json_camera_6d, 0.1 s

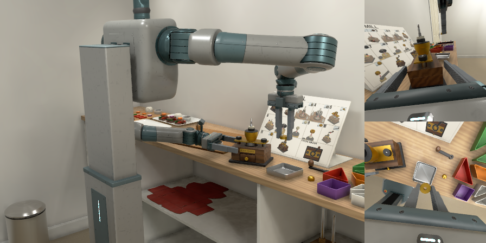R 400 57 1686, 3 97 22, 72 13 -68, 35. L 263 111 1932, 88 16 -45, -47 21 -85, 124. Base. Camera 607, -3 -97 -22
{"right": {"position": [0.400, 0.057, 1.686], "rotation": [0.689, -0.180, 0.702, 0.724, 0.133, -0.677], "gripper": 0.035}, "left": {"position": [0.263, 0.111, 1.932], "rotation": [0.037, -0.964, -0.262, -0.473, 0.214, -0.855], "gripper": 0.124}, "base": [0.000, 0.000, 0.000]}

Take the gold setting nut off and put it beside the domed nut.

{"right": {"position": [0.428, 0.097, 1.636], "rotation": [0.743, -0.172, 0.646, 0.668, 0.139, -0.731], "gripper": 0.018}, "left": {"position": [0.263, 0.118, 1.933], "rotation": [0.039, -0.964, -0.262, -0.472, 0.214, -0.855], "gripper": 0.124}, "base": [0.000, 0.000, 0.000]}
